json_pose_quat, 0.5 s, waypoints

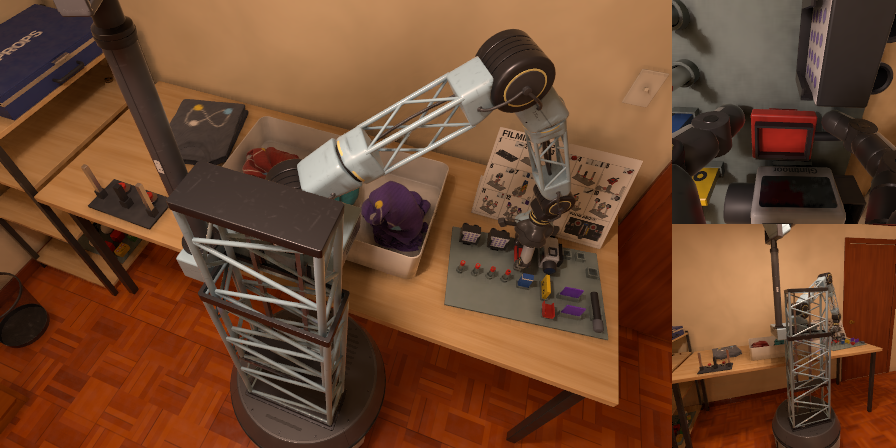R 412 -571 43, 2 1 -100, 99 13 2, 68, tips 0 -47 175, 30 125 157, 0 44 178, -30 125 157. Base. Camera -507 -310 1181, 57 22 -79, 36 -93 0
{"arm": {"position": [0.412, -0.571, 0.043], "rotation": [0.006, 0.661, 0.751, 0.009], "gripper": 0.068, "thumb": [0.000, -0.047, 0.175], "index": [0.030, 0.125, 0.157], "middle": [0.000, 0.044, 0.178], "ring": [-0.030, 0.125, 0.157]}, "base": [0.000, 0.000, 0.000]}

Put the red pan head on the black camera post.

{"arm": {"position": [0.412, -0.570, 0.041], "rotation": [0.007, 0.660, 0.751, 0.009], "gripper": 0.058, "thumb": [0.000, -0.042, 0.175], "middle": [0.000, 0.039, 0.178]}}
